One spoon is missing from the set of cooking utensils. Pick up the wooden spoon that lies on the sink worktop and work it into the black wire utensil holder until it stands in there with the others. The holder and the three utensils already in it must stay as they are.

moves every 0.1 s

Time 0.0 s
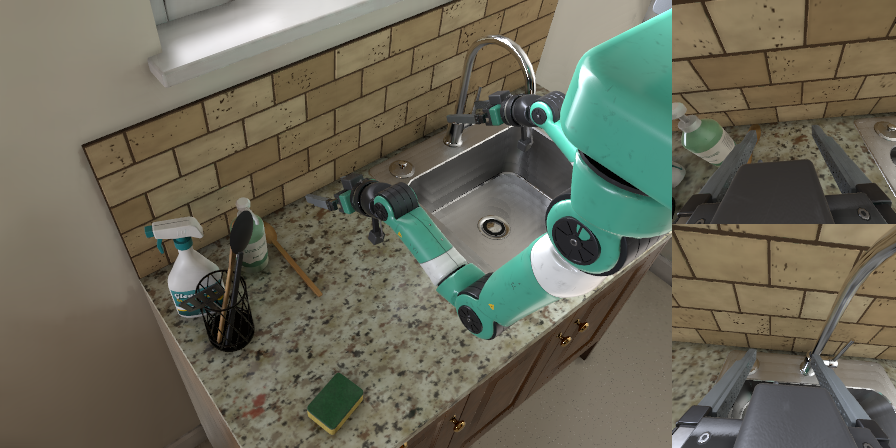C548 R576709527450554568581500559080e641690437 L495716467450554568580500559080e562690377

hold
B503504500
B512513500
B524526500
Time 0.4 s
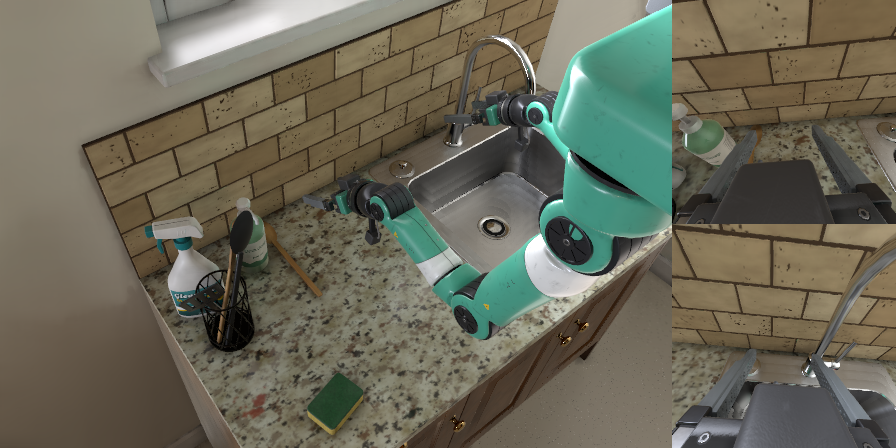C548 R572709527450554568581500559080e639690437 L492716468450554567580500559080e560690377

B533536500
B537540500
B534537500
B527529500
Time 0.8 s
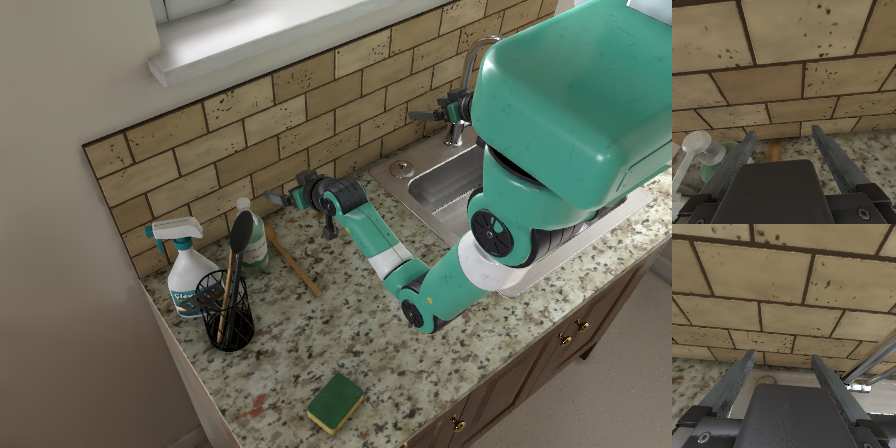C548 R551709529450553568581500559080e619690439 L471716470450554568580500559080e540690379

B515517500
hold
hold
hold
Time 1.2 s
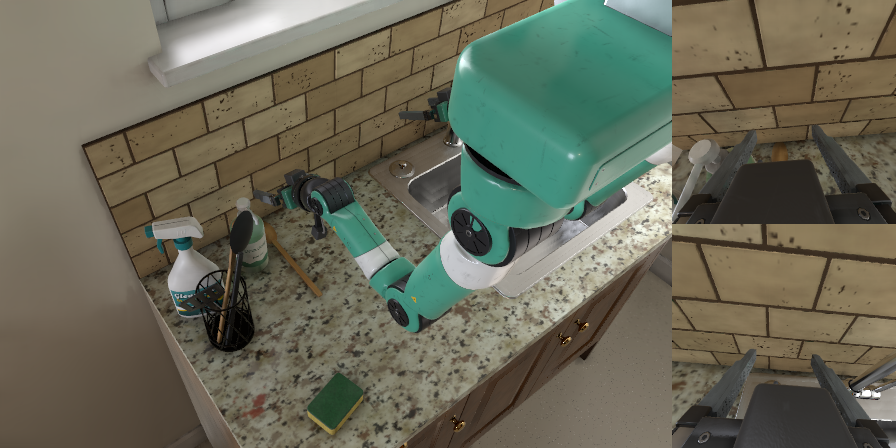C548 R548709530450554568581500559080e614690440 L468716470450554568580500559080e534690380

hold
hold
L501502500500500500472
L503509500497500498500
L506521499494501496460
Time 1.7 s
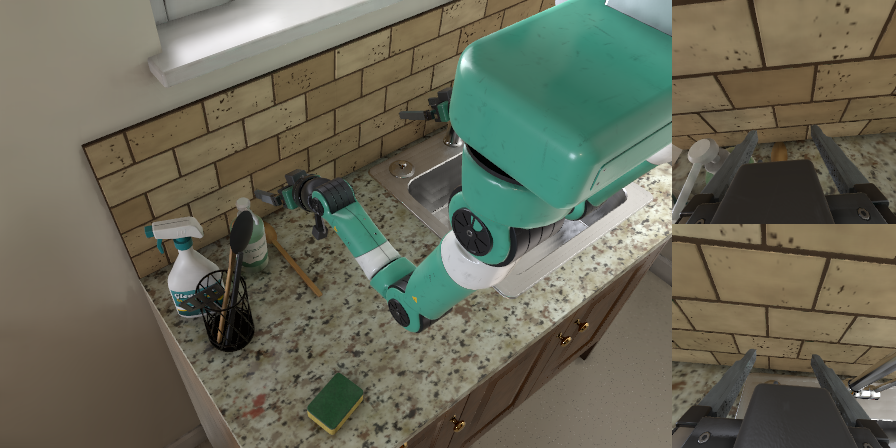C548 R548709530450554568581500559080e614690440 L468717470450555567580500559070e534690380

L510540496489501492466
L513558492485500489500
L512571486481499486500
L507573481480498486500
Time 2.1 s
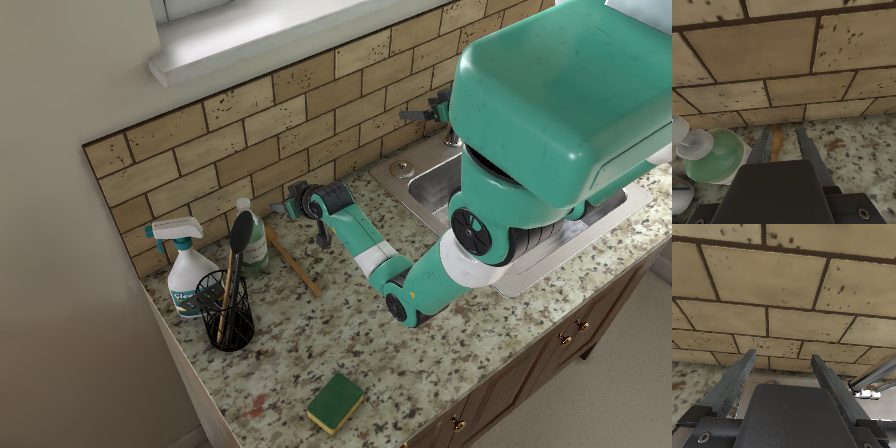C548 R548709530450554568581500559080e614690440 L471731469456567560581500559036e533689382

L500562479482498488500
L495547480486497491500
L494528485491498495500
hold
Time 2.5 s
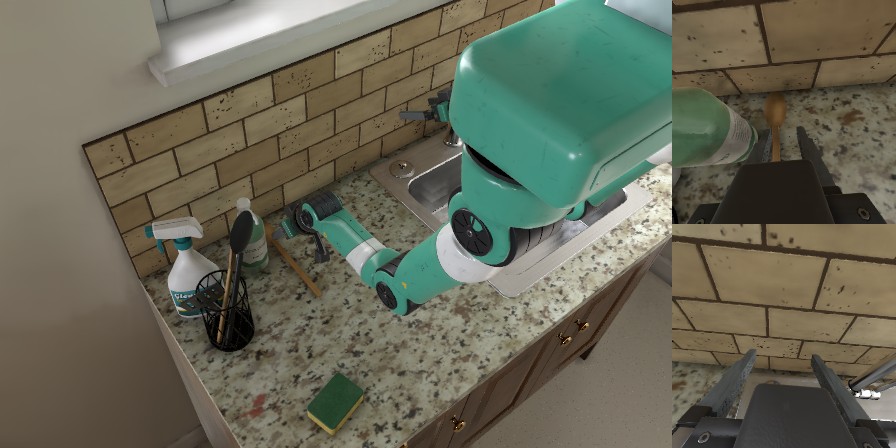C548 R548709530450554568581500559080e614690440 L470747463463580547579501561036e529687386

hold
hold
hold
L498502501499500499500
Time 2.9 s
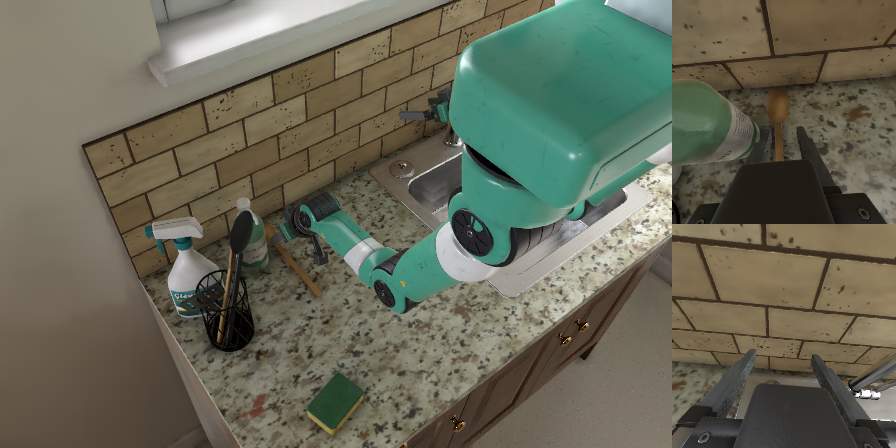C548 R548709530450554568581500559080e614690440 L470749462463581545579502561036e529687386

L497505501498500499495
L493510502497500498500
L491515501496500497496
L490519501496499496500
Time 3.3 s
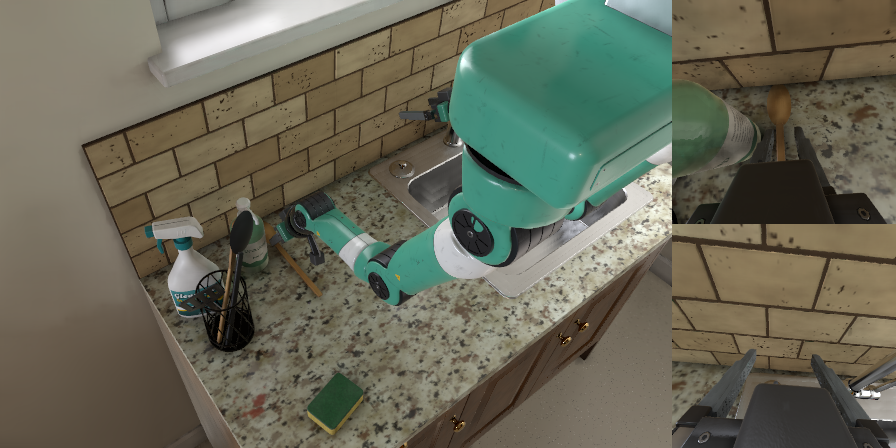C548 R548709530450554568581500559080e614690440 L468752462465584543579502561029e526685389

L491519501496499496500
L493516501
L496512501
hold
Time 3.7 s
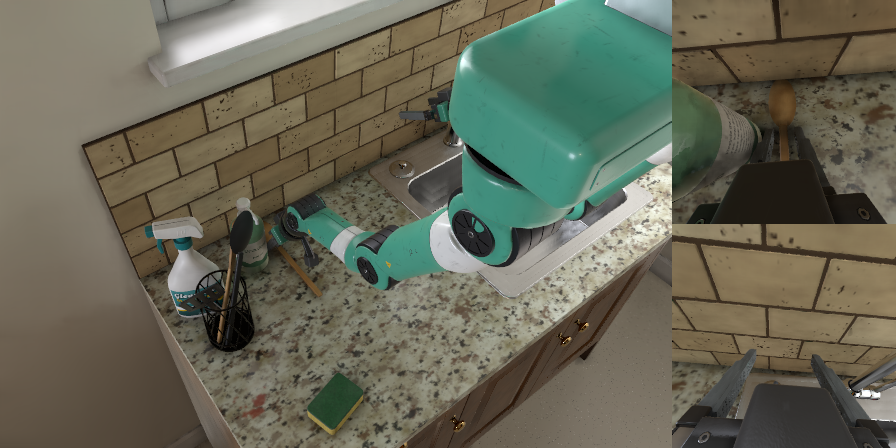C548 R548709530450554568581500559080e614690440 L466757463467586540579501562029e522681394

hold
hold
L500502500499500500471
hold
hold
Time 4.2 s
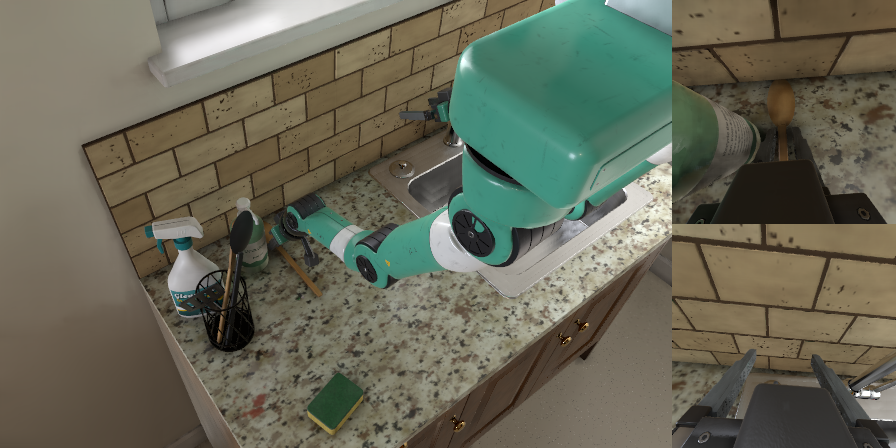C548 R548709530450554568581500559080e614690440 L466757463468586540579501562016e521681394

hold
hold
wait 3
L500502498
L501502496
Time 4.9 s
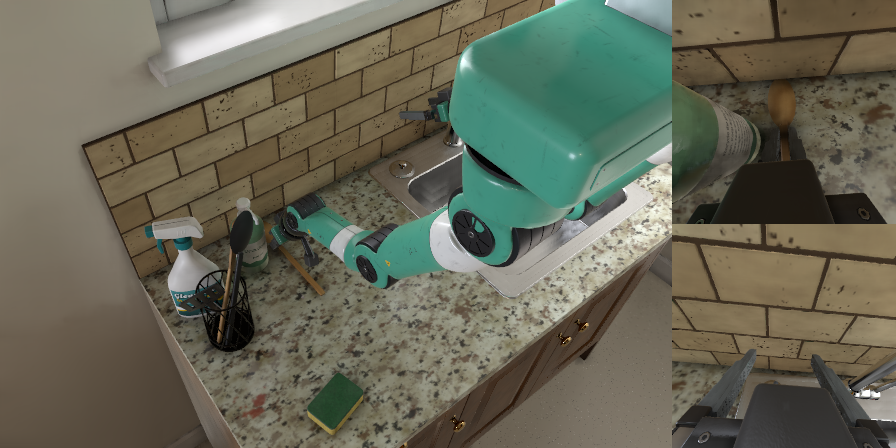C548 R548709530450554568581500559080e614690440 L466757463468586540579501561012e521681394

L505502493
L508501489
L512500484
L517498480500500500500
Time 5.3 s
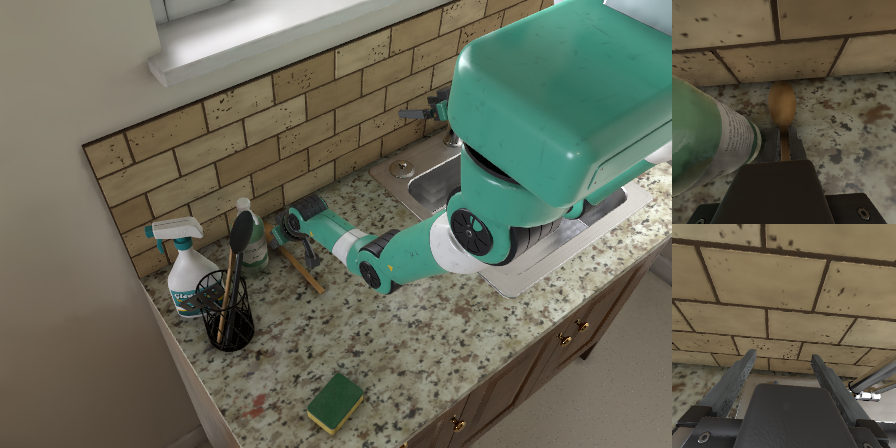C548 R547709530450553568581500559080e614690440 L466756463466584542579501562012e523682392

L521494476501500502500
L524488474503501504500
L521474481509501509500
L516462491514501513500
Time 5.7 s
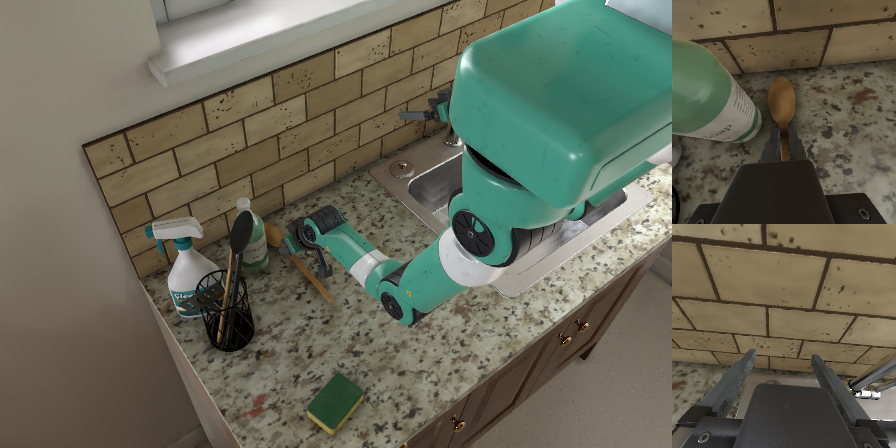C548 R548709530450554568580500559080e614690440 L473752456463581545579502561012e531689382

L518457488516501516500
L519453484518501518500
L516451478518500520500
L513450472518499521500
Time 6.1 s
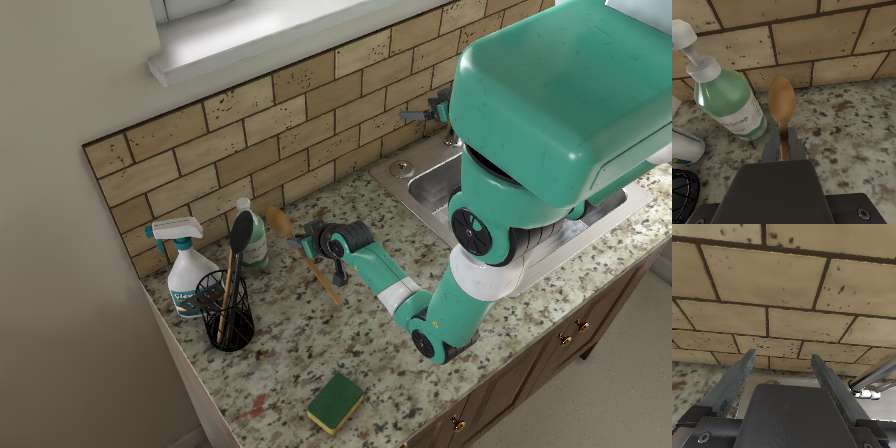C548 R548709530450554568580500559080e614690440 L478738451450564558579506562012e543693368

L510450465518498522500
L507450460517497522500
L505452455517497523500
L504454453516497523500
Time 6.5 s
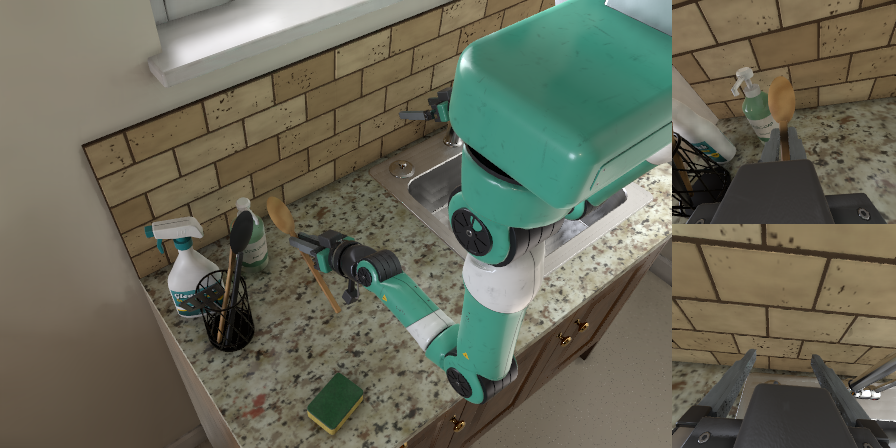C548 R548709530450554568580500559080e614690440 L480724439436541565575513565012e555693352

L504457453516498523500
L505459454517499523500
L505463461517500521500
L507470470515503517500
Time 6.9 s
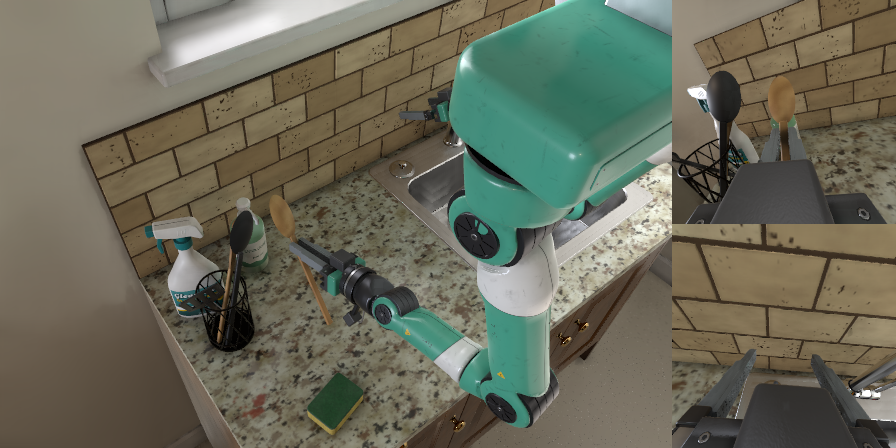C548 R548709530450554568580500559080e614690440 L481713426429514569570518569012e566689342

Re500500500 L506474477515505514500e526494508
L501473483516508512500
L495471488518510511500
L484465491518511510500
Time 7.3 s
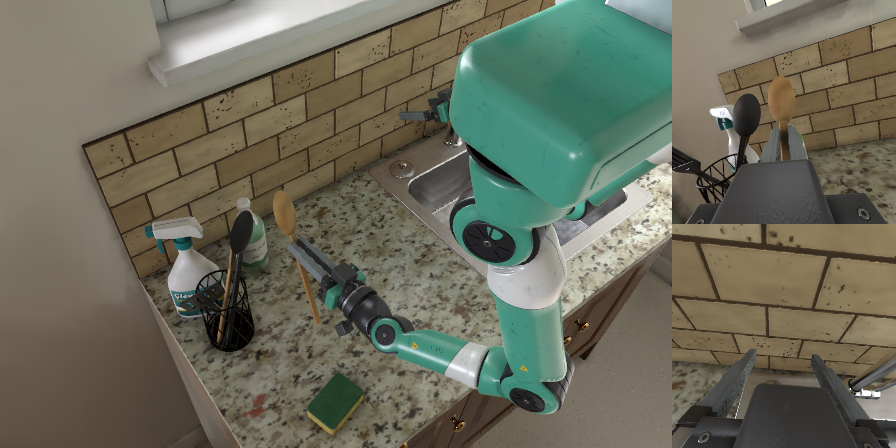C548 R548709530450554568581500559080e614690440 L481704421433492574573516567012e573688346

L473458492518511509500
L462451490516510509500
L457447487514508509500
L456444484511506509500
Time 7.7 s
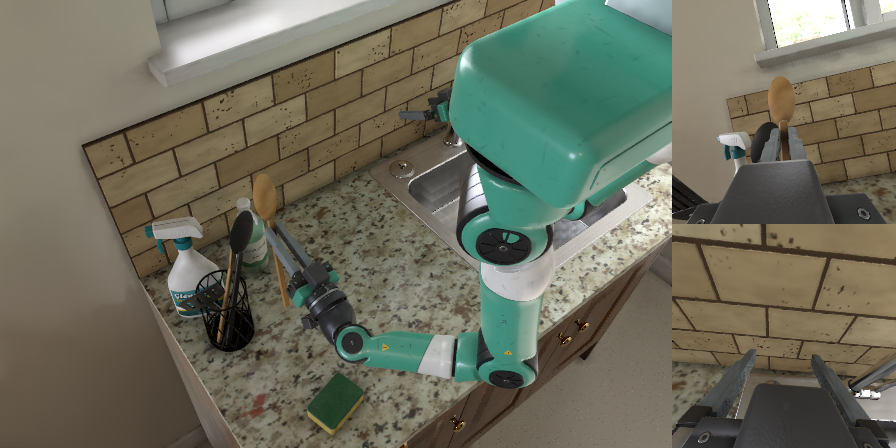C548 R548709530450554568581500559080e614690440 L470690418443474578578512562012e565692357

L458445483509504509500
L463448483507503508500
L469454484506502507500
L477464487504501505500
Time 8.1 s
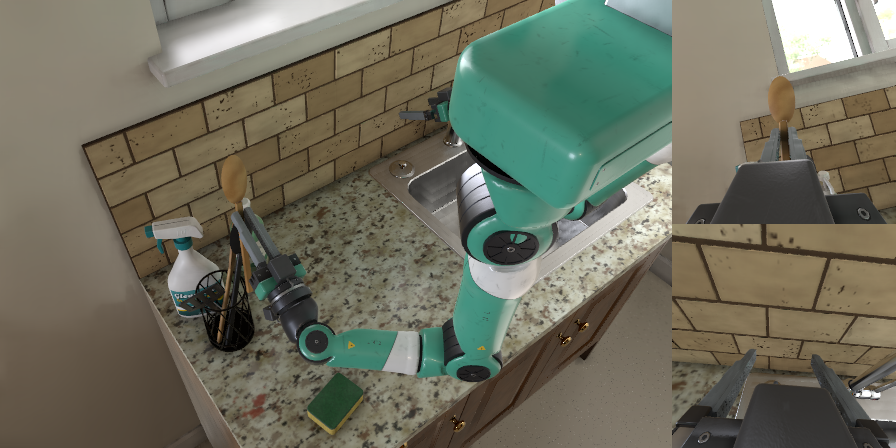C548 R548709530450554568581500559080e614690440 L459675413448463577579514560012e553694360

L484474490503500504500
hold
L495492497
L498497499
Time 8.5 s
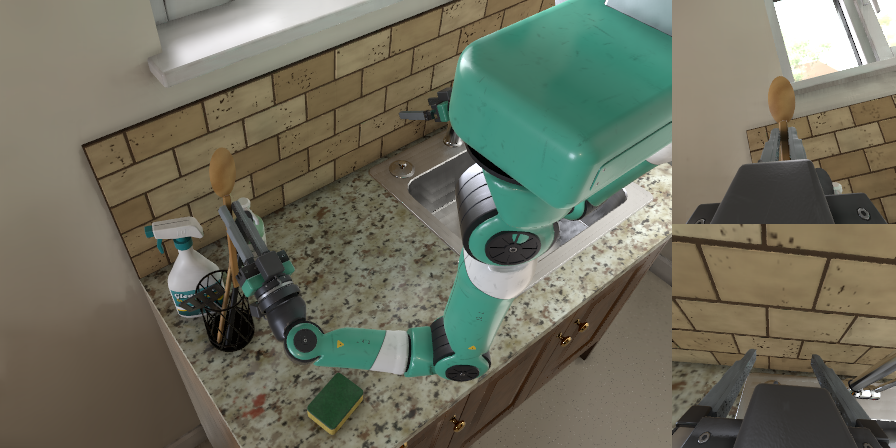C548 R548709530450554568581500559080e614690440 L456670411449461576579515560012e548694361

hold
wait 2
R500503500 L500503500
R500509500e500509500 L500509500e499509500
R500516500e500516500 L500515500e499516500
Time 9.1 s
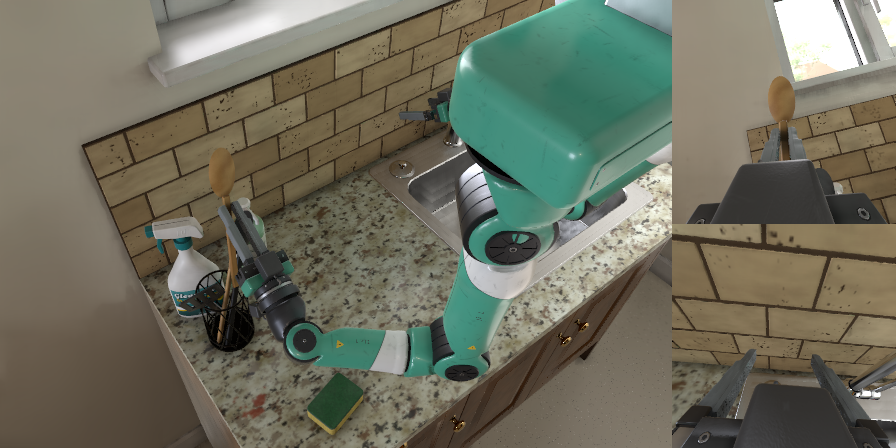C548 R548710530450554568581500559080e614690440 L456670411449461576579515560012e548694361

R500518500e500520500 L500518500e499520500
R500513500e500516500 L500513500e499516500
hold
R500503500 L500503500
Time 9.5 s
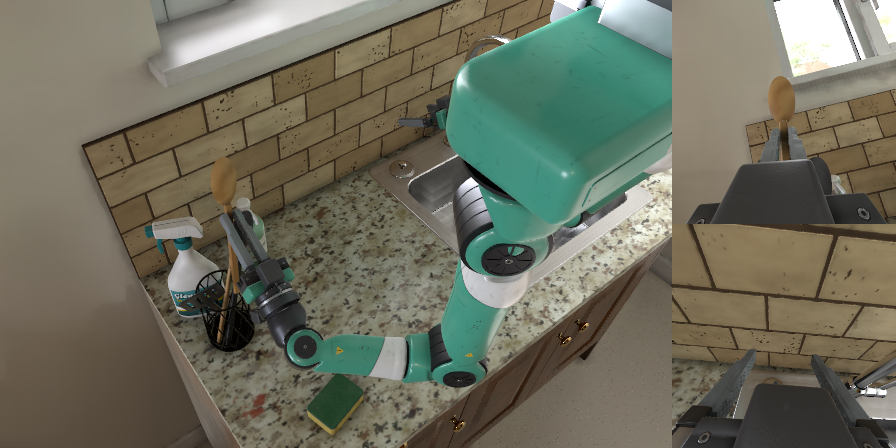C548 R548714530450554568581500559080e614695440 L456675411449460576579515560012e548699361

hold
hold
L501502501500502501500
L502505502499504502500
L503511502499507503500
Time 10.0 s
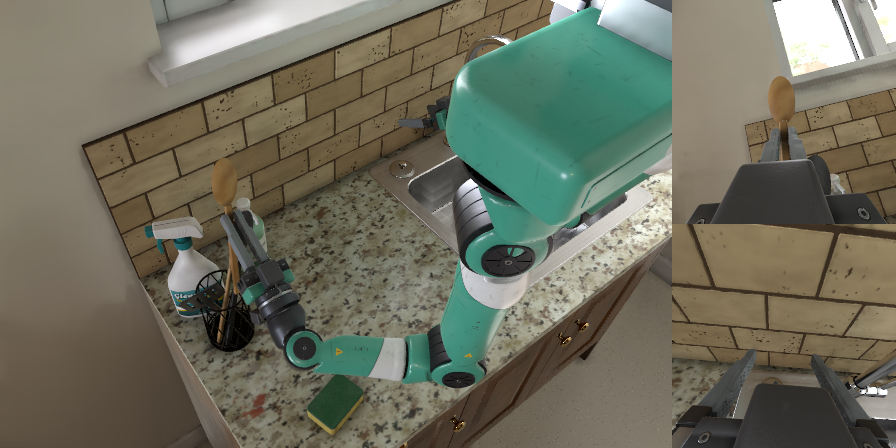C548 R548715530450554568581500559080e614695440 L456675411450460577579515559012e547699361

L504518502498508503500
L504528501498508502500
L502537499498506502500
L501545497
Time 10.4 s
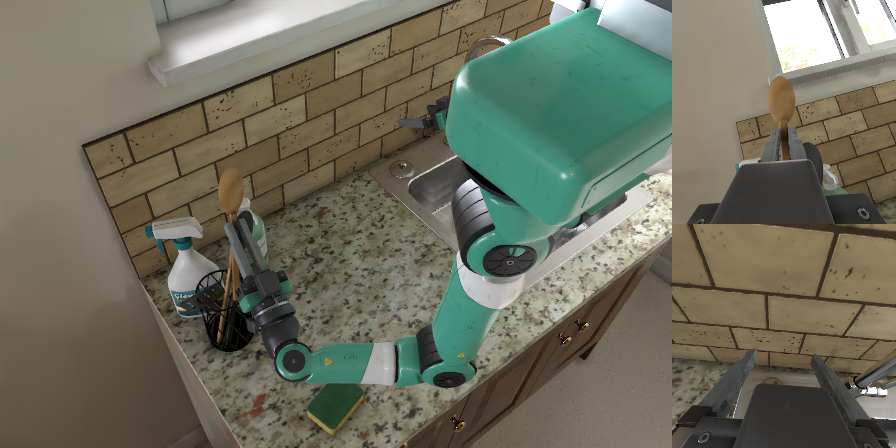C548 R548715530450554568581500559080e614695440 L457682412457460581583519553012e543699361

L499549495
L499551494
L498551494
L498549494
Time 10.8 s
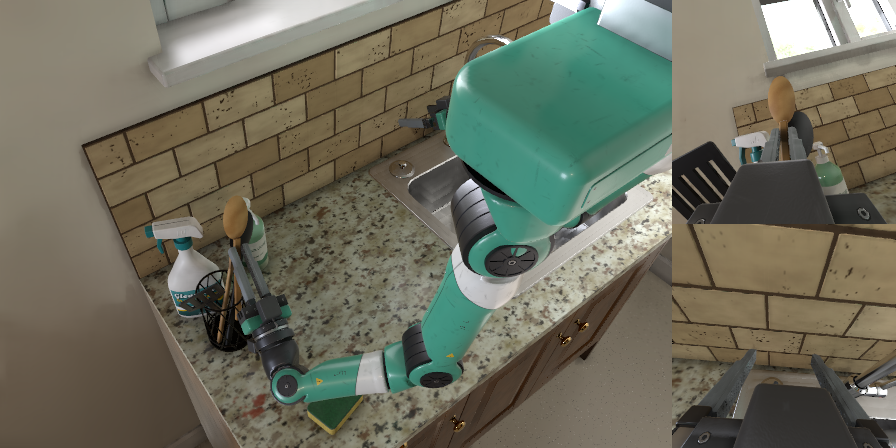C548 R548715530450554568581500559080e614695440 L457697410459460582584519551012e537699360

L499545495
L499538496
L499530497
L499521498
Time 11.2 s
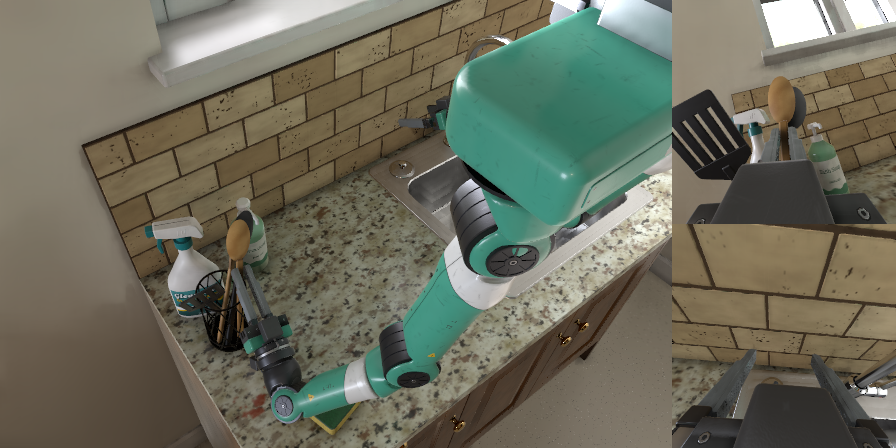C548 R548715530450554568581500559080e614695440 L457710408459460582584519551012e528697359

L499513499
L500507499
hold
hold
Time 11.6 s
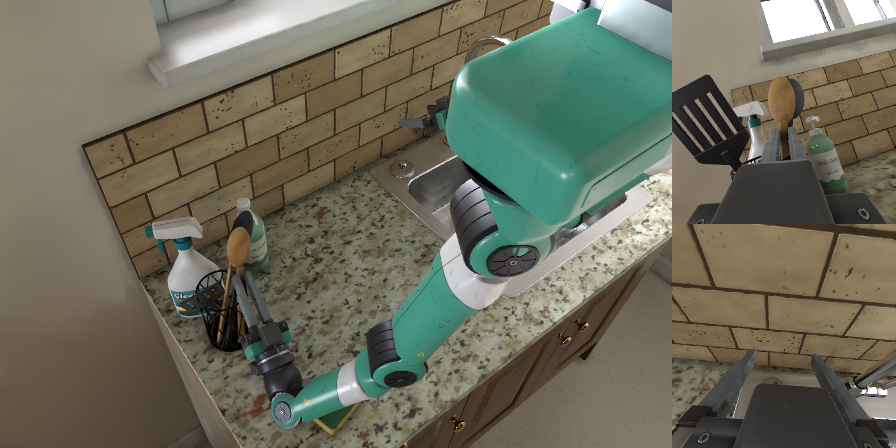C548 R548715530450554568581500559080e614695440 L457713408459461582584519551012e524695359

hold
hold
L500500500500500500515
L500500500500500500510
hold
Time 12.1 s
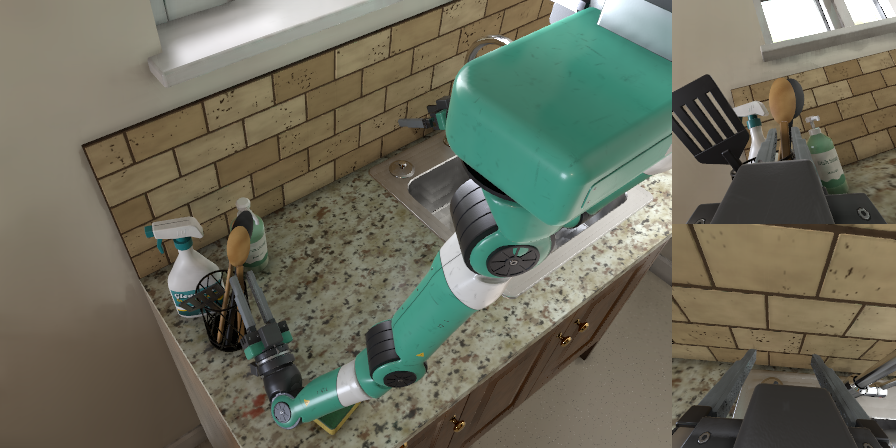C548 R548715530450554568581500559080e614695440 L457713408459461582584519551026e524695359

hold
L501500499
L503500496
L508500491500501500500
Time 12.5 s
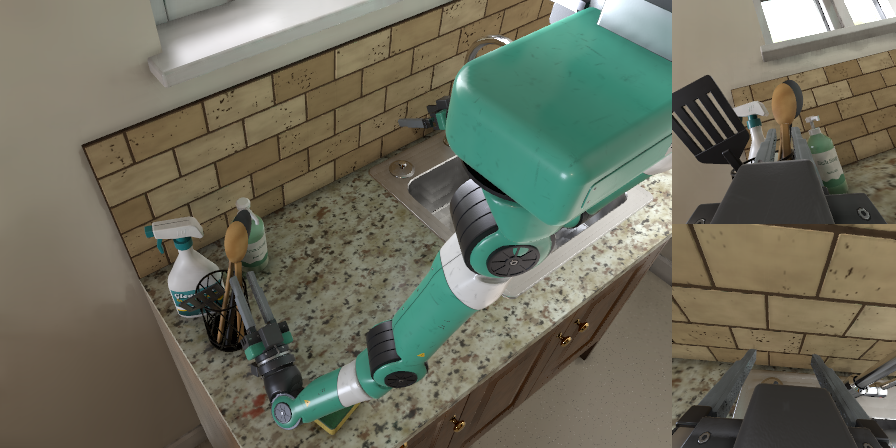C548 R548715530450554568581500559080e614695440 L457713408459461582584520551022e524696359

L513498484500502500500
L519494476500504500500
L524489469500505500500
L527482465500505500500
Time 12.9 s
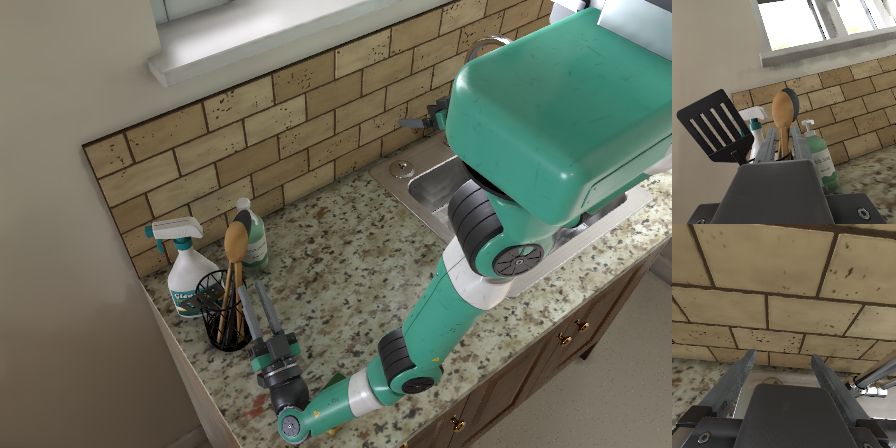C548 R548715530450554568581500559080e614695440 L462711400462461584586520548022e529697357

L527478465500504500500
L524477469500503500526
L518480476
L512485484
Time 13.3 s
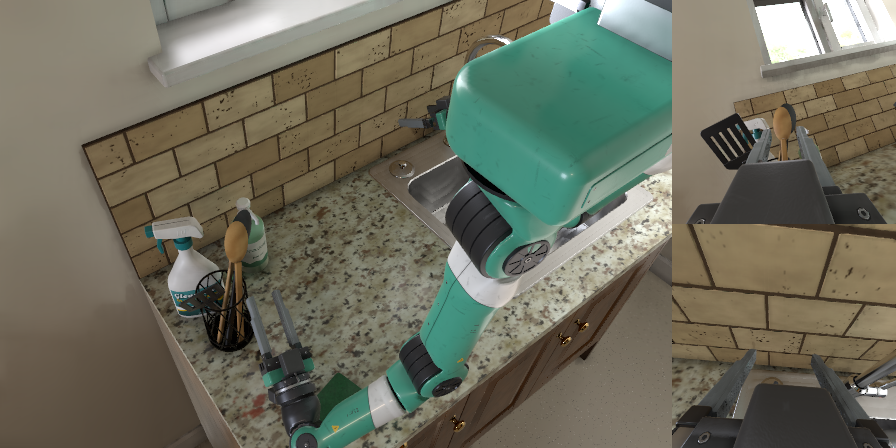C548 R548715530450554568581500559080e614695440 L469705391464462585587519545043e538699357

hold
L503495496
hold
hold
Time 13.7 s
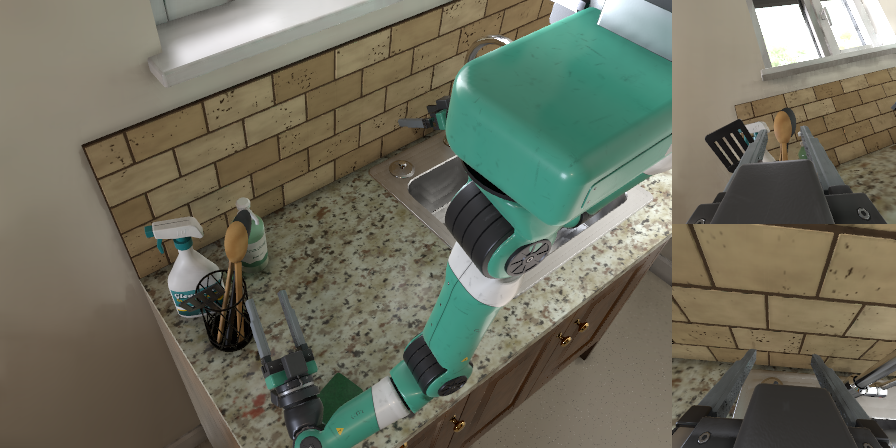C548 R548715530450554568581500559080e614695440 L470703390465461585587519545048e540699357

hold
hold
hold
hold
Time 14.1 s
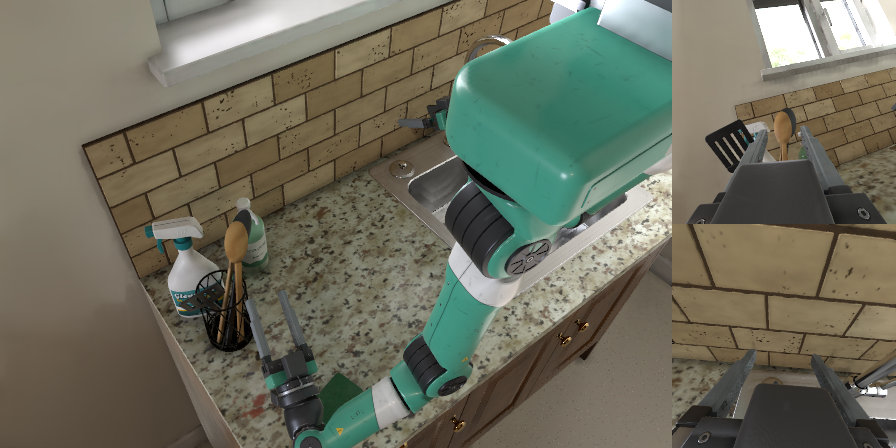C548 R548715530450554568581500559080e614695440 L470703390465461585587519545048e540699357

hold
hold
hold
hold
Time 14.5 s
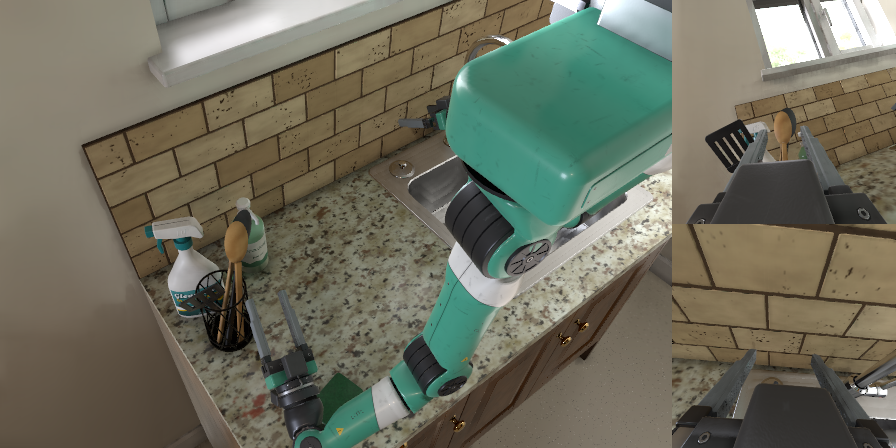C548 R548715530450554568581500559080e614695440 L470703390465461585587519545048e540699357

done
